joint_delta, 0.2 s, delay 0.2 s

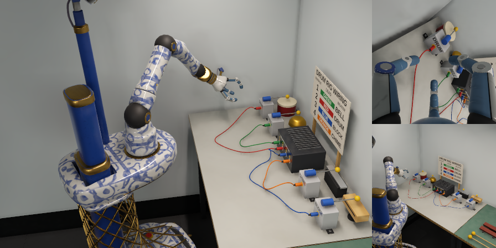R joints -31 46 -5 93 97 -36 3, 687 155 153, 72 -33 -61, -9 -92 39, 67, tips 0 -41 144, 36 21 143, -36 21 144. Torso joints 536. Base. Camera -485 -1413 1188, 41 75 -53, 86 -51 -6

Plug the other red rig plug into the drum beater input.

R508453535519568478426499t500500499i499500500m500500500 B500500500
